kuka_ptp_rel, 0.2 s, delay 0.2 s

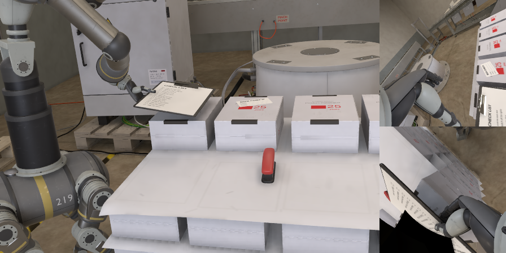R joints 46 17 -97 84 -1 -106 -49, 464 -142 782, 66 -75 6, 2 -6 -100, 0, tips 13 31 104, 18 42 105, 5 42 104, -11 40 102, -22 40 91. L joints 73 0 -54 89 25 -107 58, 590 -95 1122, -1 0 -100, -100 0 1, 81, tips 13 10 103, 18 -89 104, 3 -89 105, -11 -90 102, -24 -88 86. Torso joints 282. Camera -294 -1655 1222, 48 81 -33, 84 -54 -9

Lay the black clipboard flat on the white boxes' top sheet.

R: PTP_REL {A1 -0.98, A2 2.12, A3 1.17, A4 1.88, A5 0.61, A6 -1.91, A7 1.27}
R: SET_middle({middle_x -0.3, middle_y 1.2, middle_z 1.2})
